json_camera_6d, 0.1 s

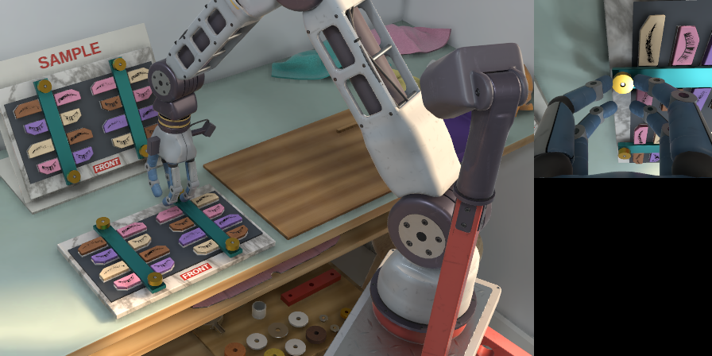R -187 27 1656, -10 83 55, 61 49 -62, 22, tips 18 -19 146, 18 20 147, -18 16 146, -18 -16 146. Base. Camera 1051, 5 -81 -59
{"arm": {"position": [-0.187, 0.027, 1.656], "rotation": [0.784, -0.274, 0.557, 0.612, 0.491, -0.620], "gripper": 0.022, "thumb": [0.018, -0.019, 0.146], "index": [0.018, 0.020, 0.147], "middle": [-0.018, 0.016, 0.146], "ring": [-0.018, -0.016, 0.146]}, "base": [0.000, 0.000, 0.000]}

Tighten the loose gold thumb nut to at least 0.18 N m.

{"arm": {"position": [-0.188, 0.027, 1.657], "rotation": [0.820, -0.244, 0.518, 0.563, 0.510, -0.650], "gripper": 0.005, "thumb": [0.018, -0.009, 0.142], "index": [0.018, 0.003, 0.141], "middle": [-0.018, 0.005, 0.142], "ring": [-0.018, -0.004, 0.142]}, "base": [0.000, 0.000, 0.000]}
